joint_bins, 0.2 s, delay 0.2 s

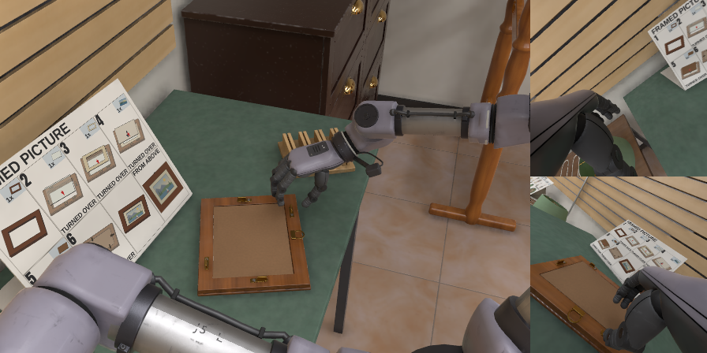R joints -2 7 82 51 -36 -56, 483 -227 917, 29 16 -94, 83 45 33, 41, tips 15 19 124, 23 74 125, 5 75 125, -13 74 121, -34 75 109. L joints 22 23 85 23 -70 -2, 593 425 1119, 0 0 -100, -100 0 0, 96, tips 15 12 123, 26 -105 124, 5 -106 125, -16 -106 122, -40 -102 103. Torso joints 713. Camera 247 604 1667, 26 -74 -62, -94 -33 -1

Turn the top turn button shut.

128 132 128 132 126 127 109 128 128 128 128 128 128 128 128 128 128 128 128 128 128 128 128 128 128 128 128 128 255 128 128 128 128 128 128 128 128 128 128 128 128 128 128 128 128
